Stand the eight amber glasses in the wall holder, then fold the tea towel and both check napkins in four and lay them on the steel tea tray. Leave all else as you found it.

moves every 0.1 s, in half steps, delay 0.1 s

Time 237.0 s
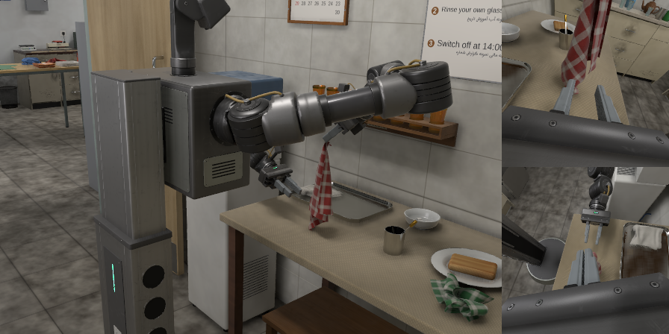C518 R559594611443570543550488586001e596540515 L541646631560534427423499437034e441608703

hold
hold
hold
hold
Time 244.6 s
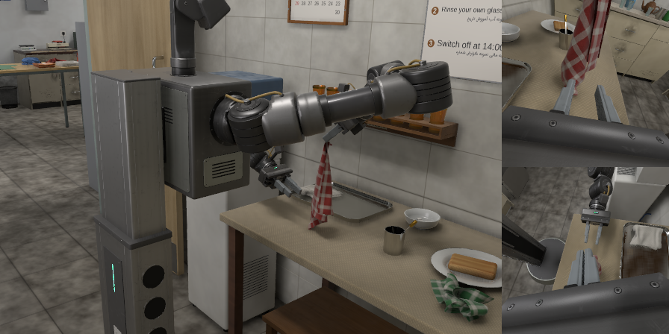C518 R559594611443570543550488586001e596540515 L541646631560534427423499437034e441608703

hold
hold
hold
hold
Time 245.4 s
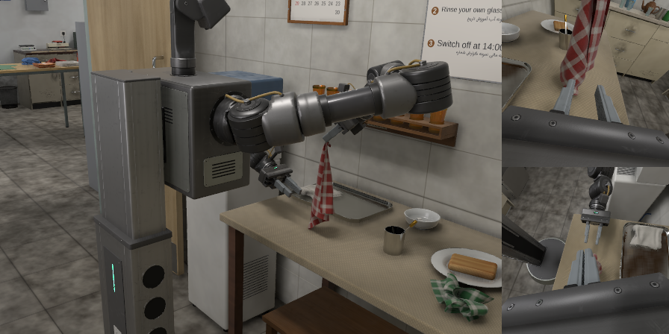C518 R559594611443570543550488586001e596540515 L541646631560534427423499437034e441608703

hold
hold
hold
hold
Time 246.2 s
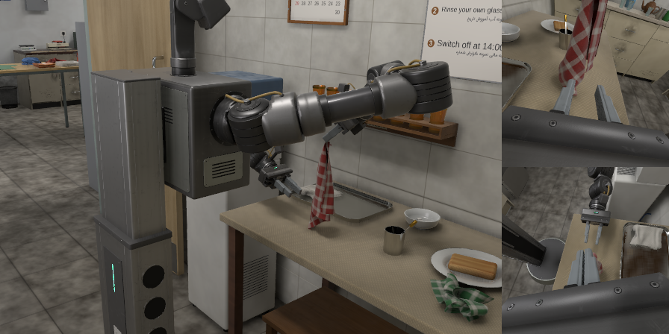C518 R559594611443570543550488586001e596540515 L541646631560534427423499437034e441608703

R502500502500508500500
R503498506498514500500 L500498500502496500500
R505498509498518500500 L500496498502494500500
R507498511498522500500 L500496498500492500500
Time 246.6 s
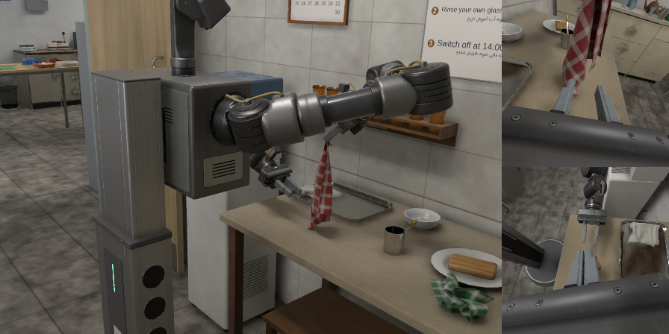C518 R560594612447570547557489582001e596541514 L541646631562534429425500434034e441608703

R507498511498526500500 L500498498500492500500e494498501
R509496511498526498500 L500498500500492502500
R509496511496526497500 L500496498500490502500
R509498511496526499500 L498496498502488500500
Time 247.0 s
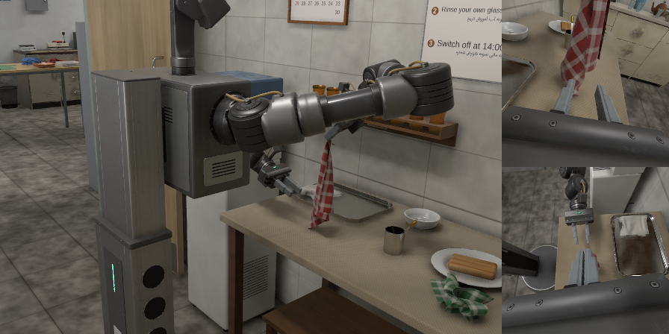C518 R562594614457572554571490570001e596540513 L541646630566535433429499430034e439608703

R508498513498526500500 L498496498502486500500
R509498511498528500500 L500496498502486502500
R509496511496528499500e496484503 L501496496500484502500
R509496511496526497500 L501496496502484502500
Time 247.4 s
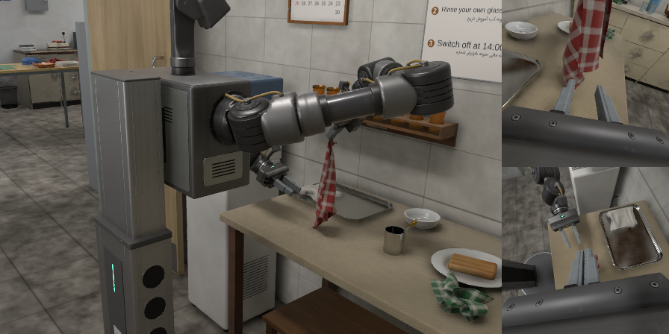C518 R563594617468573560583491555001e596539513 L541645630572536441437499423034e437610703

R509496511498526498500 L498494498502482500500
R507498509498526500500 L500492498502482500500
R509498509496526499500 L500494498500482502500
R509498511496526497500 L503494496500482502500
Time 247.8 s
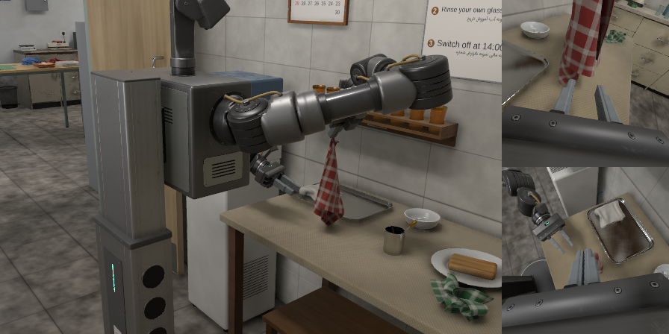C518 R565593619480575563592492539001e595536515 L541644629579538451447499415034e436613702

R509498511498526498500 L500494498502482502500
R509496511498528500500 L498496498502482502500
R509498507496528499500 L498494498502484500500
R509498509496526499500 L499494496502486500500
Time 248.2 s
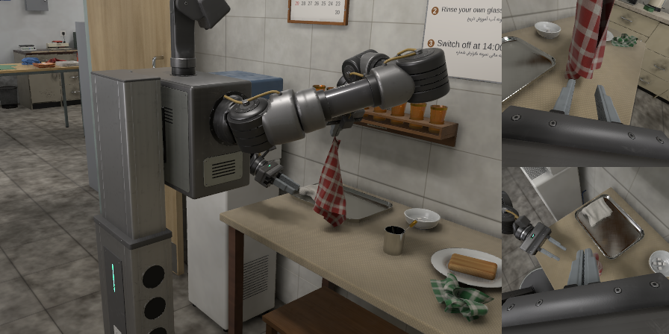C518 R567593621493576564598491520001e594533519 L541643629584539461458500409034e436616700

R509498509496526497500 L498496498502486502500
R509496509498526498500e488470531 L498496498500488502500
R509498509498526500500 L500496500500488500500
R509498507496526499500 L500496500500490500500
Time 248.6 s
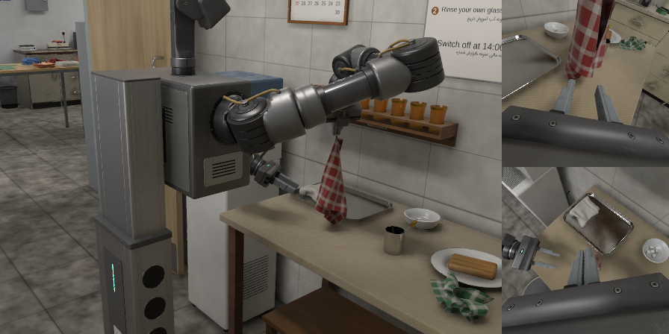C518 R569592623504577563599491504001e593529524 L541642629586540468466500406034e436618698

R507498507496526497500 L498498498502492500500
R507498507498524498500 L500498500502492500500
R507498507498522500500 L500498500500494500500
R506498503498516500500 L500498498500496500500
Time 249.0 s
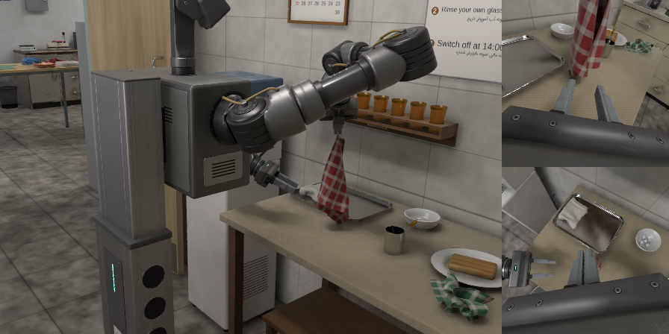C518 R571592625517578560598490485001e590523532 L541641628588540474472500404034e436621696

R504498503498512500500 L500498498500496500500
hold
hold
hold
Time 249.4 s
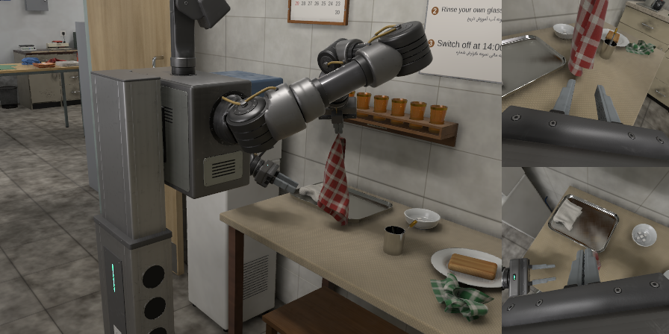C518 R571592625520579558597490480001e588522534 L541641628588541476474500404034e436622695

hold
hold
hold
hold
